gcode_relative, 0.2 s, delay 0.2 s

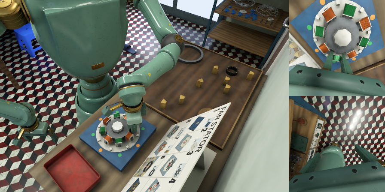R 247 -349 664, 0 0 -100, -50 -87 0, 110. L 503 6 871, 0 0 -100, -94 34 0, 23. Base. Camera 863 -155 1491, -57 33 -75, 48 88 1

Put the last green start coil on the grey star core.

T2 G91 G1 X-0.3 Y-1.2 Z1.0 A0.0 B0.0 C0.0 S13.5
